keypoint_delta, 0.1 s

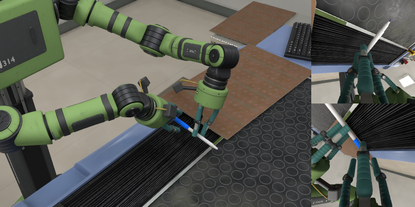R 24 708 790, 48 73 49, -56 68 -47, 44. L 95 735 770, -28 92 -27, 27 -20 -94, 15. Camera 814, -2 63 78, 100 4 0

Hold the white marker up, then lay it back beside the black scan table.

R513520514500504494505498497 L500500500497503513505498486
